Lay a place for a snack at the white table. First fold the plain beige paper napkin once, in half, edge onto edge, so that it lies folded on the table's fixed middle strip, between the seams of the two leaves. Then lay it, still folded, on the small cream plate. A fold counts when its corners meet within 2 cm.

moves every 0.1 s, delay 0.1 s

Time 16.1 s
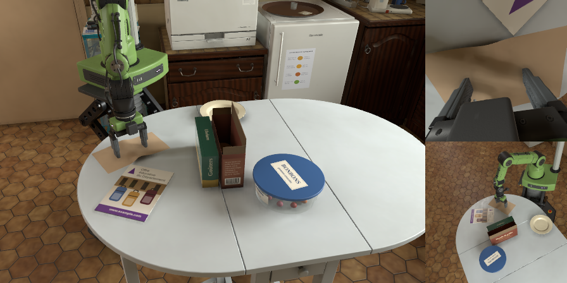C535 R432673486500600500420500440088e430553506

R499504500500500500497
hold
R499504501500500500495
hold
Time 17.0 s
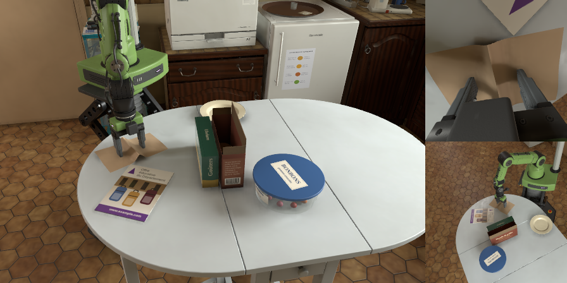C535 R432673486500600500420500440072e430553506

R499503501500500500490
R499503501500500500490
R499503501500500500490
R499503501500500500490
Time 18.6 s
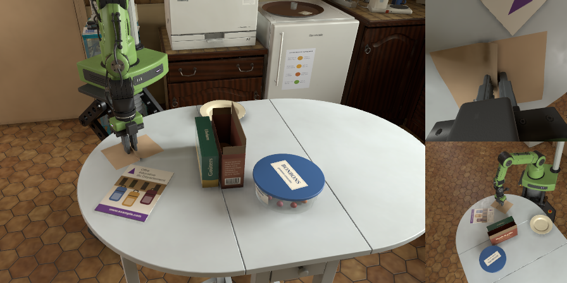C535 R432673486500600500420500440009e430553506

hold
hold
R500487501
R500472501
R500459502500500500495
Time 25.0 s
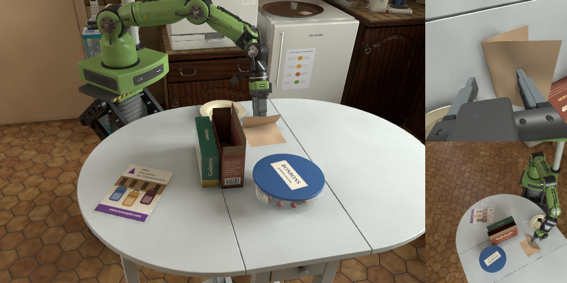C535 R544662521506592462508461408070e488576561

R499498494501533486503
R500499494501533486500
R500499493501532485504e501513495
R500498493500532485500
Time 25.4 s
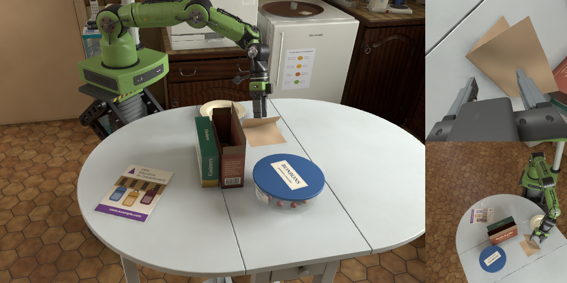C535 R545662519506592461457467416072e488579559

R499497492501532486503
R500495492501531486500
R499495491501531485503
R500494490501532485500
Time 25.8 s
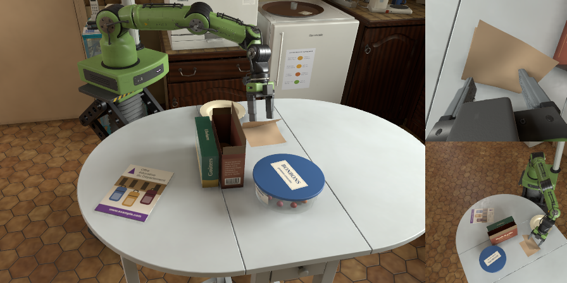C535 R545661516507591459418482446077e489584558

R500494490501530486500
R500496495500518491500
hold
hold
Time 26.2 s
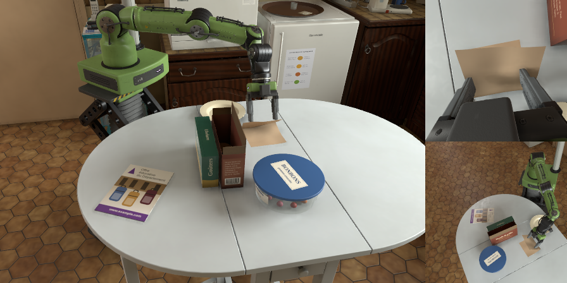C535 R546660512507590457402500483080e489588558

R498498500500500500500
hold
R499502497500499500509
R502507490500498500500
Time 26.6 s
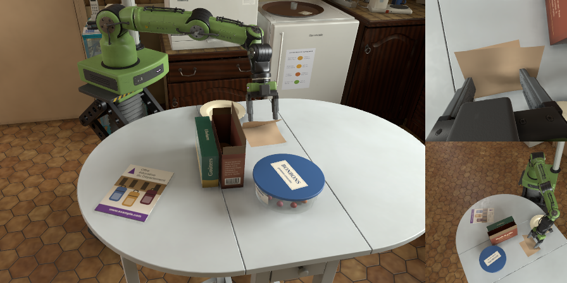C535 R546660512507590457401500483080e489588559

R502512487500498500510
R501516491
R500517495
R499516498
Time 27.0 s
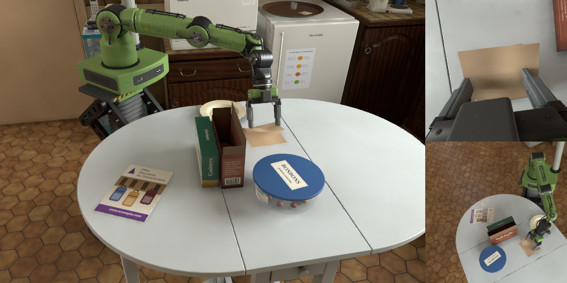C535 R547666508508590457402499481090e488598557

R499513499
R499510500
R498506500
hold
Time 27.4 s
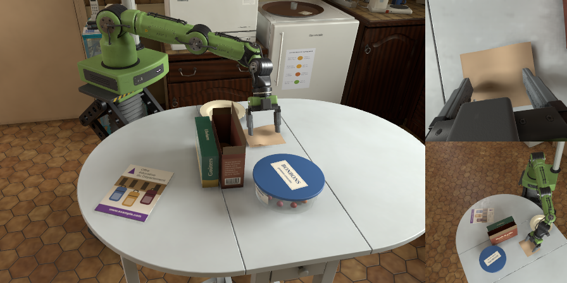C535 R547672508508590457402500481090e488602557

hold
hold
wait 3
R498501500
R498502500500500500497
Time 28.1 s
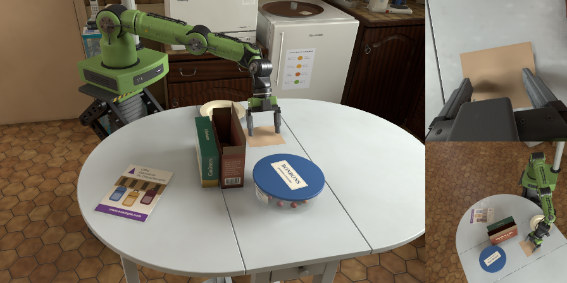C535 R547672508509590457402500481090e488602557

R497503500
R497503500500500500492
hold
R498503500500500500490
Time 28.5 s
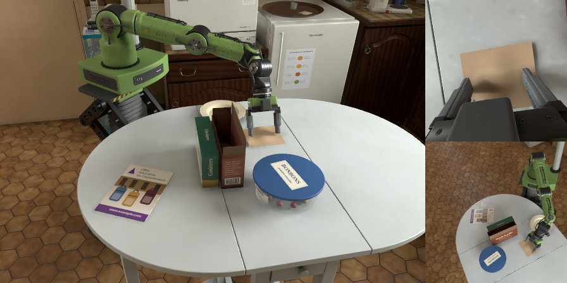C535 R548672508509590457402500481083e488602557

hold
R497504500501500501494
R497503500
R496503500500500501493
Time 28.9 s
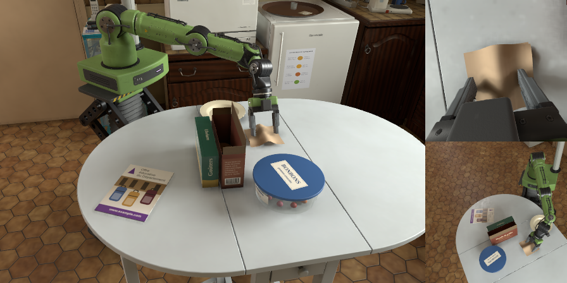C535 R548672508509590457402500481074e488602557

hold
R496504500
hold
hold
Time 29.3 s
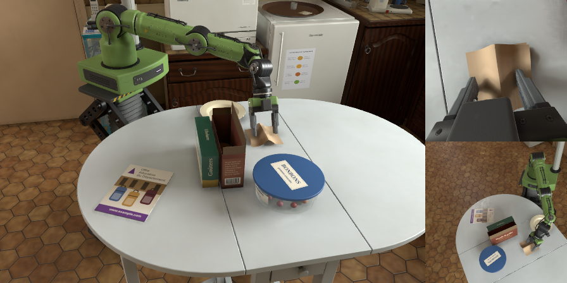C535 R548672508509590456402501481068e488602557

R496503500501500501490
R496503500501500501490
R495502500500500501490
R495502500500500501490
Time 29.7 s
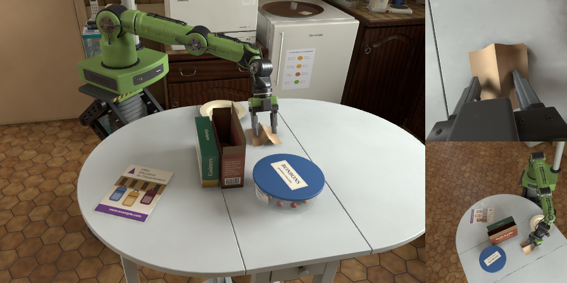C535 R548672508509590457402500481049e488602557

R496502500500500500490
R496503500500500500490
R497502500500500501490
R497502500501500501490
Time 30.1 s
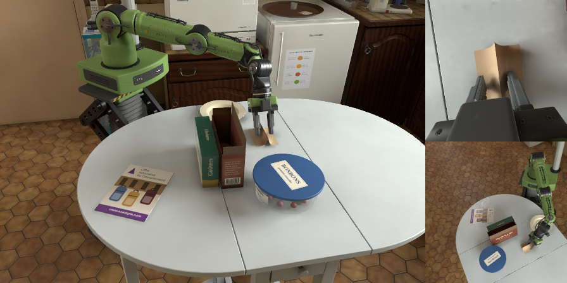C535 R547672508509590456402501480033e488601557

R498502500501500500490
R497503500500500500490
R497502501500500500490
R498502501500500501490
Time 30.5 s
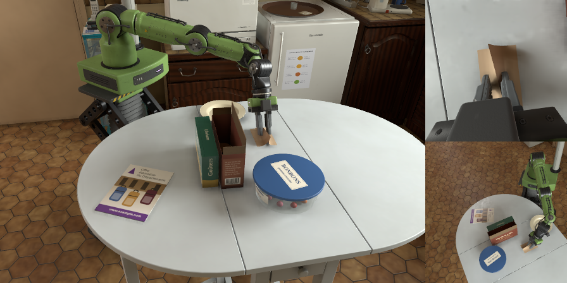C535 R547672508509590457402500481015e488602557

R499501500500500500494
R498500500500500500494
hold
hold
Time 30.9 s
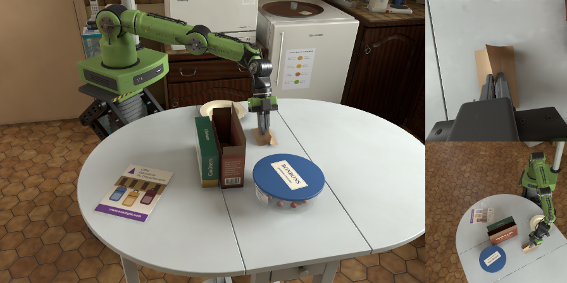C535 R547672508509590456402500481007e488602557

R497497500501500500513
R497494500501500500533
R498493500
R498494500500500500540
R498494500500500500540
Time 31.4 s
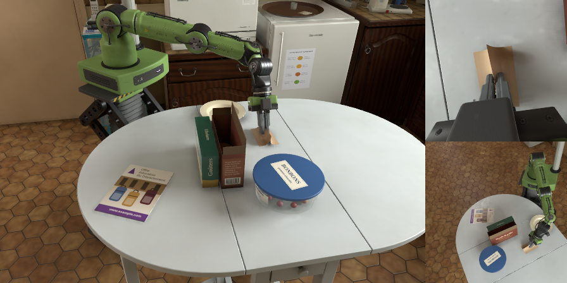C535 R547670508508590457402500481010e488600557

R498492500500500500540
R498490500500500500540
R498489500500500500527e501497502
R498487500
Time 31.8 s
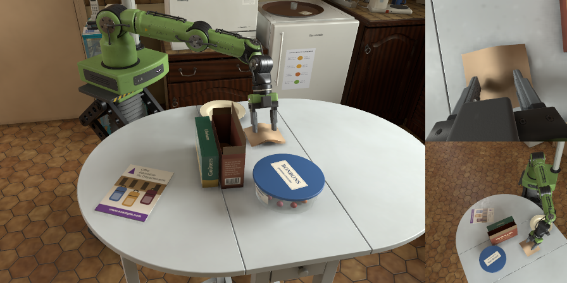C535 R547668508508590457402500481067e488598557

R498485500
R498483500
R498484500
hold
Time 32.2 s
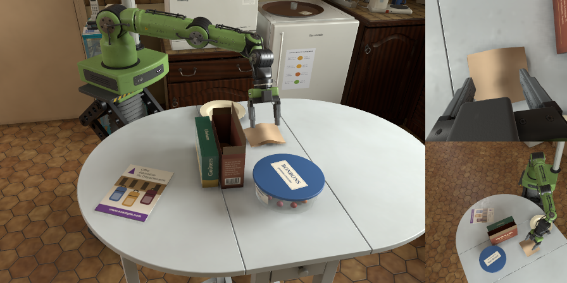C535 R547661508508590457402500481080e489593557

R498496500
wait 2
R498498500
R498500500500500499505
R498509500
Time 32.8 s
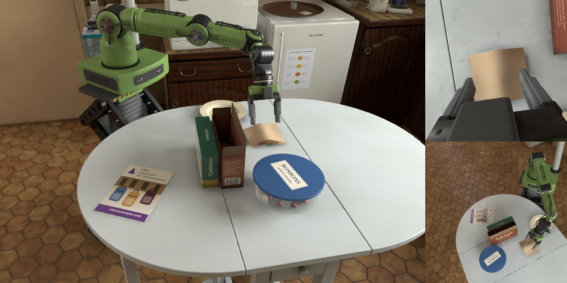C535 R547660508508590457402500481080e489593557

R498519500500500500506
R498522500
R498520500
R498515500
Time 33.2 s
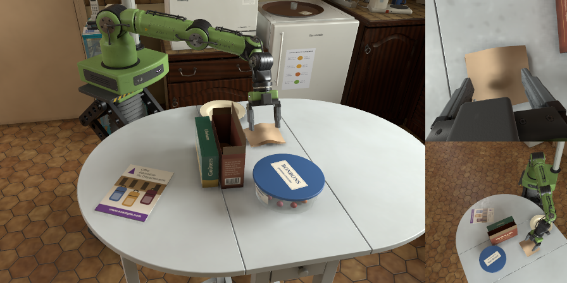C535 R547667508508590457402500481086e488598557

R498511500
hold
R499501500
hold
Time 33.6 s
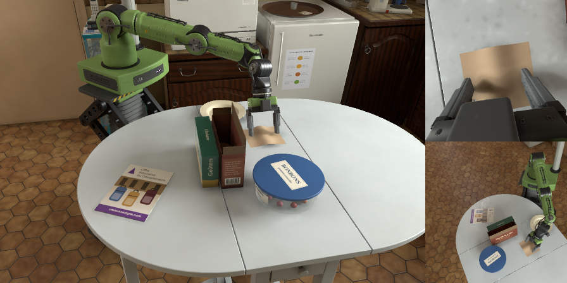C535 R547672508509590457402500481086e488602557

R498501501
hold
hold
R498502500500500500496
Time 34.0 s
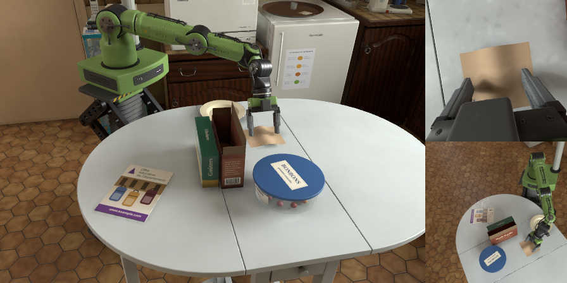C535 R547672508509590457402500481086e488602557

R498502500500500500490
R498503501
R498503500500500500490
R497503500501500500490
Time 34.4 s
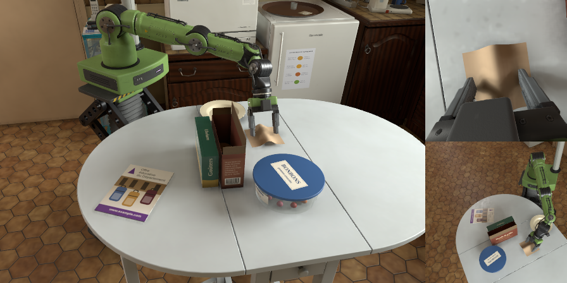C535 R547672508509590456402500481071e488602557

R497503500501500500490
R498502500500500501490
R498502501500500500490
R498502501500500500490
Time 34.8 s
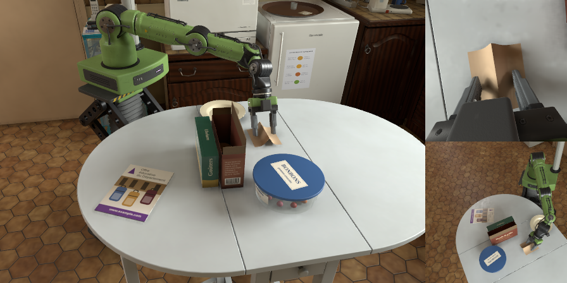C535 R548672508508590456402500481051e488602557

R497502500501500500490
R497502500501500500490
R497502500500500501490
R498502500500500501490
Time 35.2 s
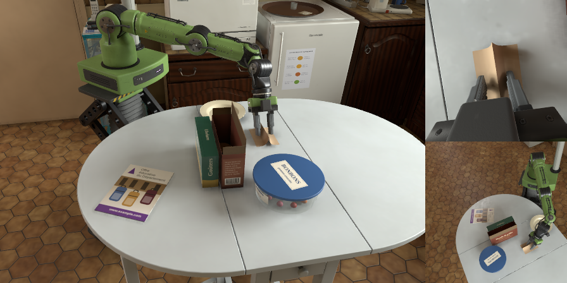C535 R547672508509590457402500481032e488602557

R498502501500500500490
R497502500501500500490
R497501500501500500490
R497501500500500500491
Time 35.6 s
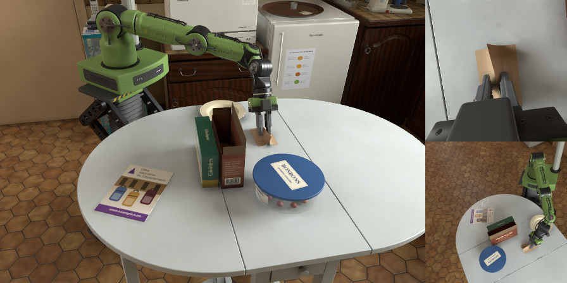C535 R547672508508590457402500481014e488602557

R498500500500500500493
R498500500500500500495
R498500500
hold
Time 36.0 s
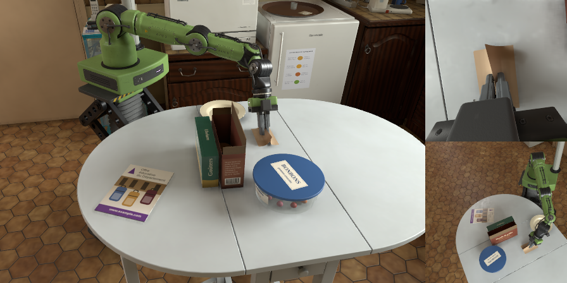C535 R547672508509590456402500481007e488602557

hold
R498487501
R497473501
R494464504e503470501
R488465509e500461496
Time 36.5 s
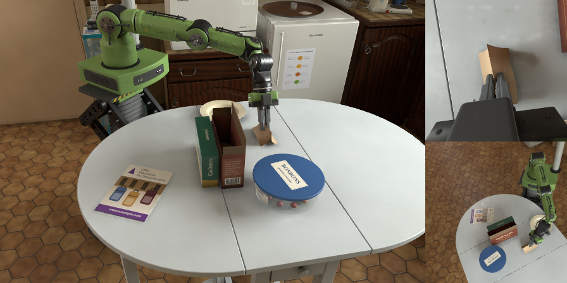C535 R547663508509590457402500481007e489594557

R481473515501501501500e495452484
R477481521501500501500
R475485525
R471489530
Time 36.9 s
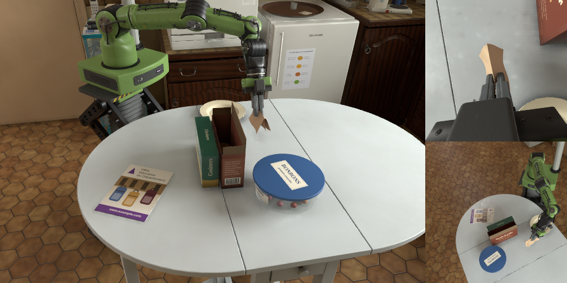C535 R539654516509590457402500481007e484574549

R466493535500500500500e487466490
R464496536
R464499535e493477503
R466502533e496483507
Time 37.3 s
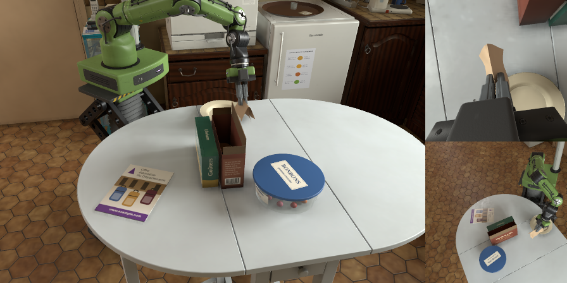C535 R525653531510590457402501480007e480561546

R469503530e498489507
R472505526
R477507522
R482510517
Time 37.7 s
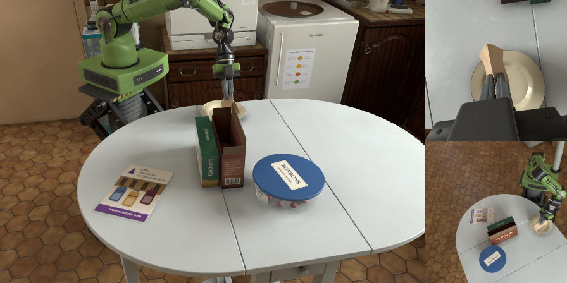C535 R515654542510590457402501480007e479558548

R488511511
R493507505
hold
hold
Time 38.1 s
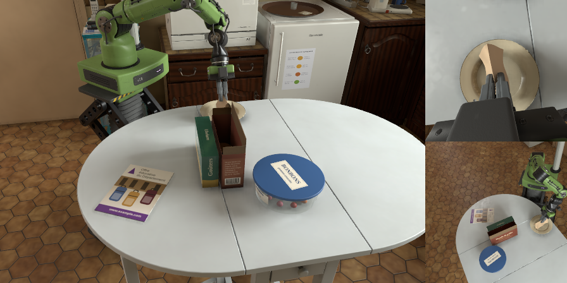C535 R511658546509590457402500480007e480560550

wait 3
R500499501
hold
hold
R498499500500500500513
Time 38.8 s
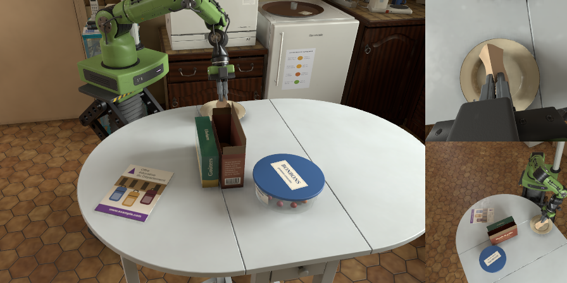C535 R511658546509590457402500481007e481560550

hold
R499500500500500500533
hold
R499500500500500500540
R499500499500500500537
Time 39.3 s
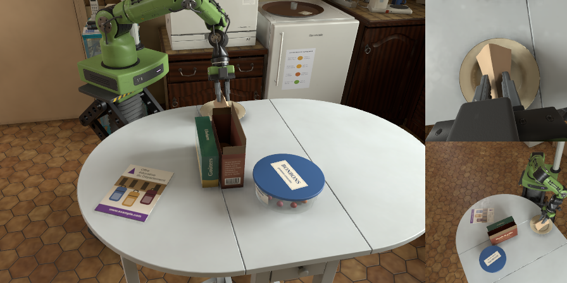C535 R511659546508590457402500481037e481560550

R499500499500500500540
R499500500500500500528
R499500500
R499501499
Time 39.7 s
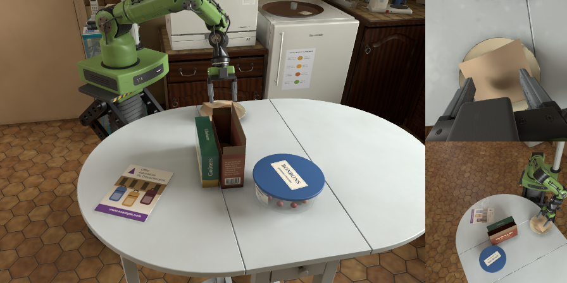C535 R511659546508590457402500481080e481561550

R499502498
R499505496
R500508494
R500510493
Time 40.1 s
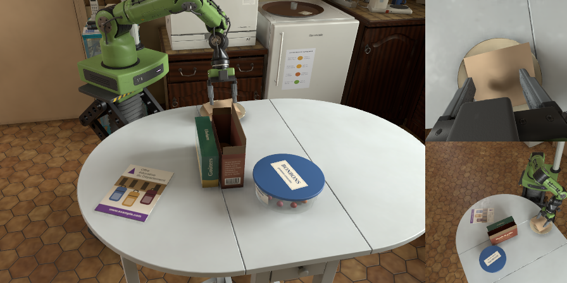C535 R511661545508590457402499481080e481562550

R500511493
R500509494
R500507497
hold
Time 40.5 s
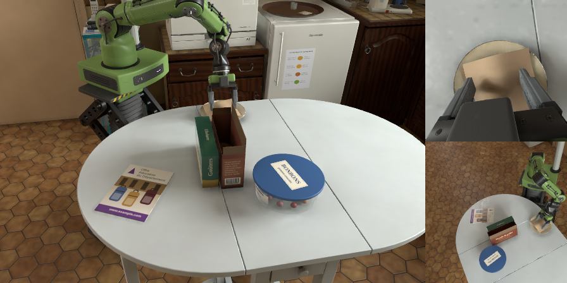C535 R512666542508590457402499481080e482566548

R498498500
R498492500
R499486500
R499480500
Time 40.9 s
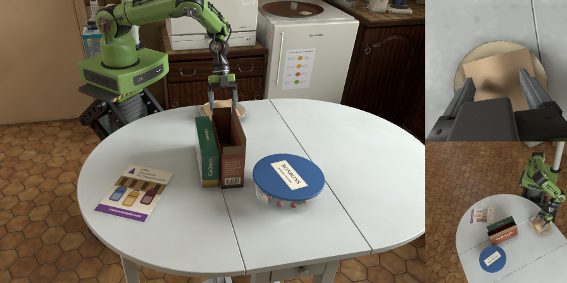C535 R512665542508590457402500481080e482565548

R498476501
R498470505
R497465510
R496462516
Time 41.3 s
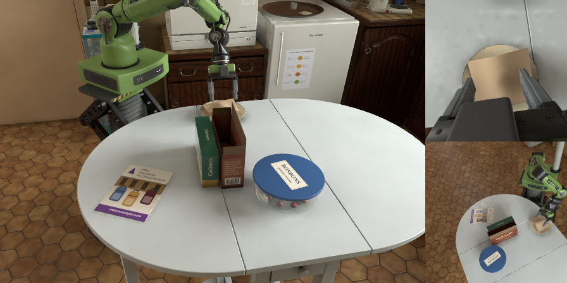C535 R512654544508590457402500481080e479557549

R495462521
R493467527500500500500e490472525
R493473529
R495484519
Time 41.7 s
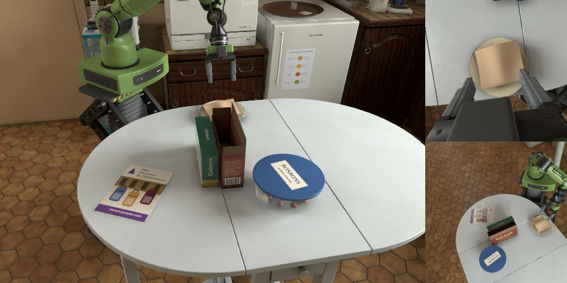C535 R509638555509590457402500480080e473543559

hold
R499498499
hold
R498502500501500500500
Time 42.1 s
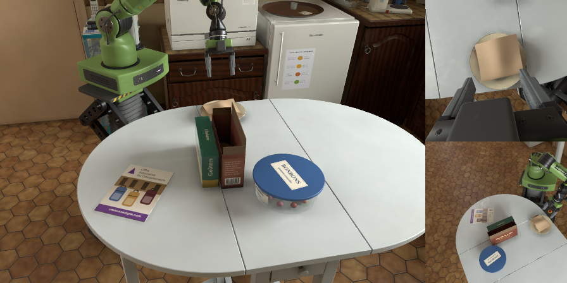C535 R509637557508590457402500481080e473542560

R498518500507500501500
R498535500514500503500
R498542499518500503500
R498541500518500503500
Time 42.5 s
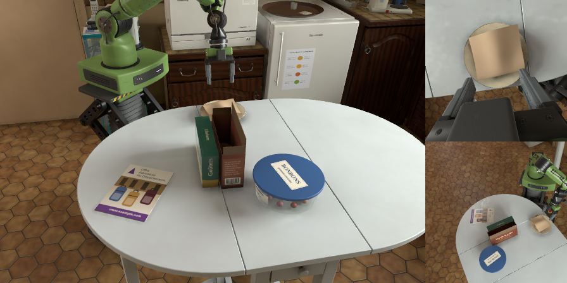C535 R509649557505596473402499481080e475548550

R498535501516500502500
R499529501513500502500e500526472
R499522500508500501500
R499517499
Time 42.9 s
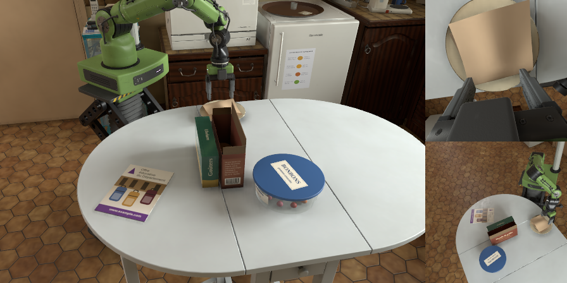C535 R509663557501600491402500481080e475559540

R498513500
R498511500
R499506500
hold
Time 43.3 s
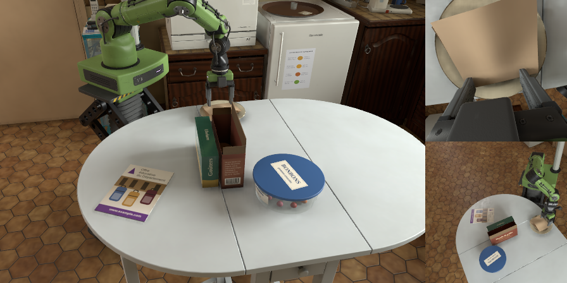C535 R508668557502600491402500481080e477562539

hold
hold
hold
hold
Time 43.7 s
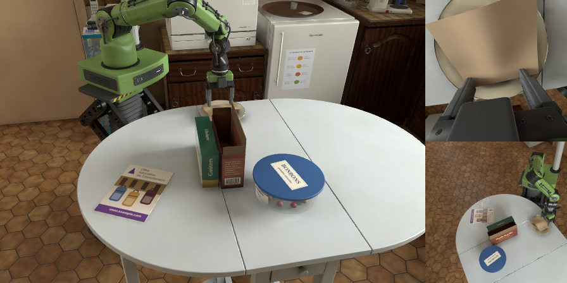C535 R508668557502600491402500481080e477563539

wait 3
R499491499500498500500
R499483498500497500500
R499479495501497500500
R499479491502499500500
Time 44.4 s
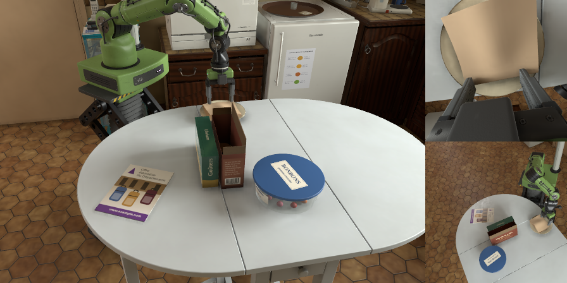C535 R509664557502600491403500478080e476560539

R500484484503500501500
R502490480504500501500
R504494478505500501500
R503497480505500501500
